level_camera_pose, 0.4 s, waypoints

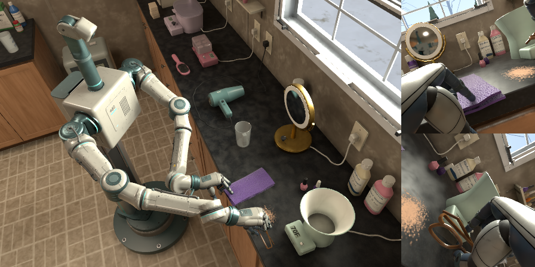R 109 1054 458, 43 86 -28, 89 -35 29, 17, tips 15 19 122, 15 70 122, 7 32 70, -8 29 64, -17 31 56. L -6 1126 649, 60 78 -19, -78 51 -37, 43, tips 15 10 122, 21 -60 122, 6 -36 87, -8 -31 78, -19 -32 71. Camera 1135, -8 75 66, 99 11 0
R527764364543586472589465529017t500500500i500500500m500500500r500500500l500500500 L498781412560578481422551463043t500500500i500500500m500500500r500500500l500500500

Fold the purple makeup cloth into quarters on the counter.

R527764364543586472589465529001t500511498i501489498r500500498l501500501 L498782413560578482422551463030t502486501i500503500
